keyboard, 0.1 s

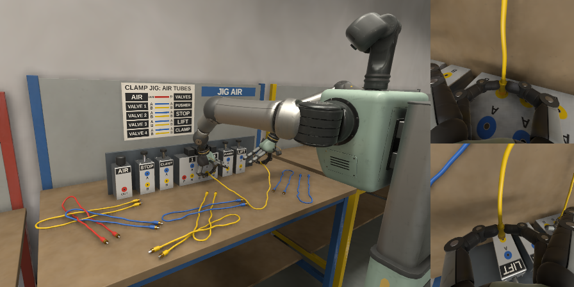R 255 427 1273, -36 93 8, -80 -26 -54, 6, tips 0 -15 127, 23 102 130, 0 9 129, -23 100 131. L -14 487 1240, 20 93 31, -81 33 -48, 6, tips 0 14 128, 23 -102 129, 0 -10 130, -23 -105 127. Base. Camera 527, 1 25 97, 100 -4 0

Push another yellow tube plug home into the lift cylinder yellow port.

R> x6 L> x6
